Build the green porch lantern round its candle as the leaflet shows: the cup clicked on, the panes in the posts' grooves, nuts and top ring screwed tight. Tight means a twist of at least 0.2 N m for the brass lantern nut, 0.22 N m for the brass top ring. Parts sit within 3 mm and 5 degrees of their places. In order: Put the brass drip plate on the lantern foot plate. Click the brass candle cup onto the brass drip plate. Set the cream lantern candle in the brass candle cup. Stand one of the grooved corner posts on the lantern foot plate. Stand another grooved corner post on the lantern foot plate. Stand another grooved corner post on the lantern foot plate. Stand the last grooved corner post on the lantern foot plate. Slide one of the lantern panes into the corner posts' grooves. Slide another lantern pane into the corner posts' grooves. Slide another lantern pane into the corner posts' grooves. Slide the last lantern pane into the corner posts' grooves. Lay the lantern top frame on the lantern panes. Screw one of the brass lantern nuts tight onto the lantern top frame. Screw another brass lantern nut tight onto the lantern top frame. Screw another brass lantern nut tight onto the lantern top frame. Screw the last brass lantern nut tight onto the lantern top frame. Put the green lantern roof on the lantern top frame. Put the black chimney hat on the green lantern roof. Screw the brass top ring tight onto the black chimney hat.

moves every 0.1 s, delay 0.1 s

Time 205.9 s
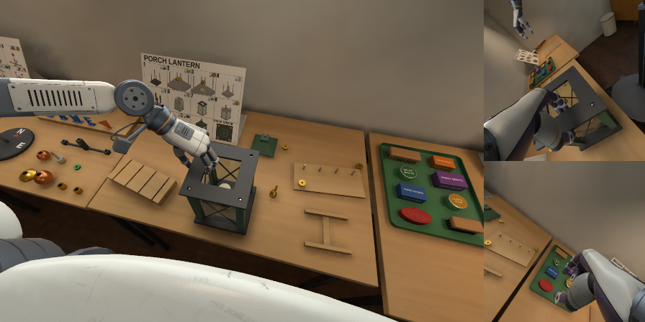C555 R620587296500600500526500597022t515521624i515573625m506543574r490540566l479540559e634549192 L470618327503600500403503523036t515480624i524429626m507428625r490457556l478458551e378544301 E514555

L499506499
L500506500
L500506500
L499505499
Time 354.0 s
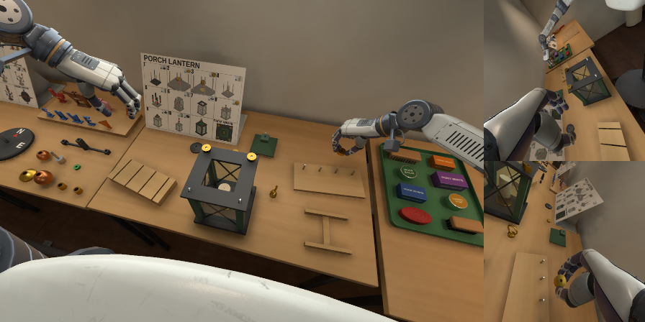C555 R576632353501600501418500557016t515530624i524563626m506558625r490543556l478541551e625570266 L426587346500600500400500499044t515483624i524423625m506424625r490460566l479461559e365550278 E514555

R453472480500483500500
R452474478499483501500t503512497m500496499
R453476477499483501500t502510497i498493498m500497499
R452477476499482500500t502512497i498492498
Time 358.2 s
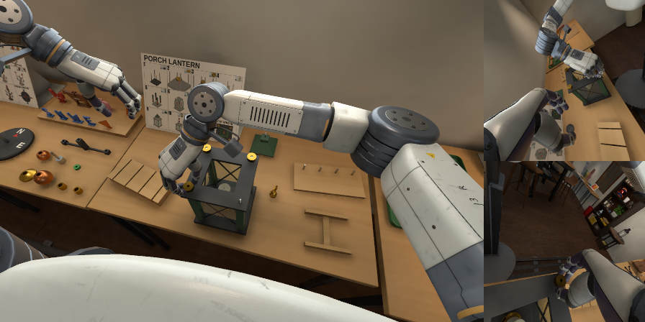C555 R465616312500600500420500441016t515529624i524564625m506559625r490543556l478541551e561568306 L426587346500600500400500499044t515483624i524423625m506424625r490460566l479461559e365550278 E514555

R500504500
hold
R500502500500500499500t501511498
R500500500500500500500t501513497i499492498m500497499
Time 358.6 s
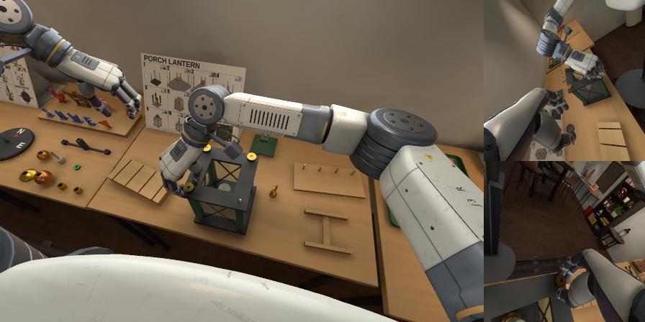C555 R465617312500600500420500441016t515529624i524563625m506559625r490543556l478541551e560569306 L426587346500600500400500499044t515483624i524423625m506424625r490460566l479461559e365550278 E514555

R500500500500500500500
hold
hold
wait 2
R501501501500520499500t501507498i499495498m500498499
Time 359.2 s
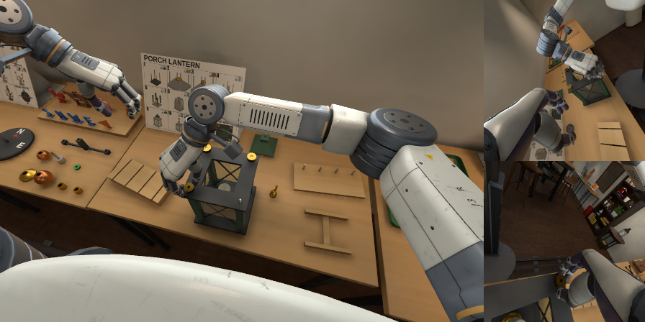C555 R465617312500600500419500441016t515530624i524563626m506559625r490543556l478541551e560569306 L426587346500600500400500499044t515483624i524423625m506424625r490460566l479461559e365550278 E514555

R501501501500540499500t500501500i500499500m500499500
R502501501500546500500t500499500i500501500m500501500
R502501500500543501500
R502502499500543501500t501500500e514507496
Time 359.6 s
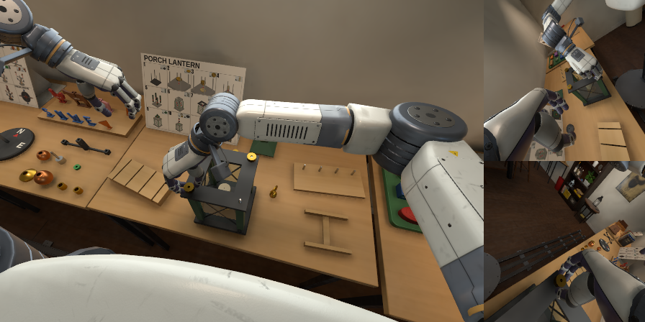C555 R466618313501600500400501495019t514528624i524565626m506561625r490543556l478541551e570564305 L426587346500600500400500499044t515483624i524423625m506424625r490460566l479461559e365550278 E514555

R502501499501546500500e506532492
R502501500501549500500e496537492
R502499500501551500500m500498499
R501499500501553500500
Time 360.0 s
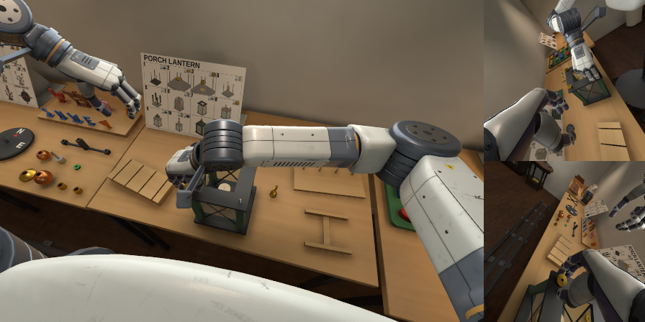C555 R467618312500600500419500558019t515528624i524565626m506561625r490543556l478541551e570576303 L426587346500600500400500499044t515483624i524423625m506424625r490460566l479461559e365550278 E514555

R501500499501554500500t500501500m500497499
R501500499500554500500t500495500i499505500m500507500r500500501l500500501
R501500498500554499500t501494500i499506500m500510501r500498503e450514496
R500500498500545499500m500510501r500497504l501498505e456504497
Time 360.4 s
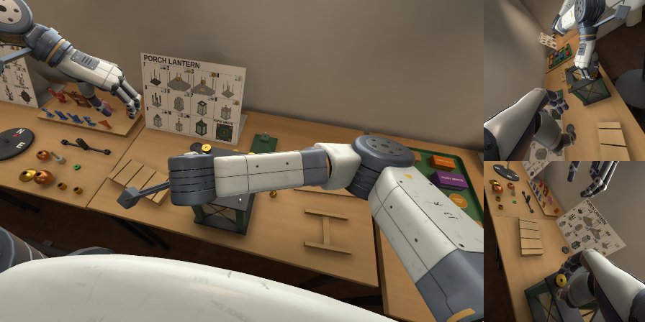C555 R467618312499600499473500596024t514526624i524567626m506563625r490543557l478541552e559581302 L426587346500600500400500499044t515483624i524423625m506424625r490460566l479461559e365550278 E514555

R499500499501507498500t500498500i500501500r500497504l500499503
R499500501501468498500t500501500m500501500r500499506l501497504e527484507
R501500501500447499500l501498503
R501499501499443500500l501499503
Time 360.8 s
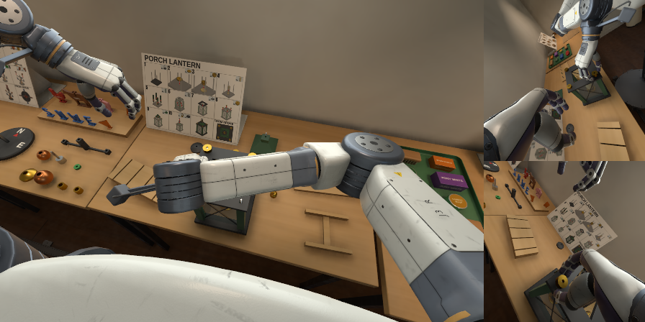C555 R467618312500600500469500595032t515523624i524570626m506570626r490540563l479539556e555580303 L426587346500600500400500499044t515483624i524423625m506424625r490460566l479461559e366550278 E514555

R499499500499444500500r500500502e540482501
R498499499500446500500
R498499499500450501500r500500501l500501501
R499499500500453501500
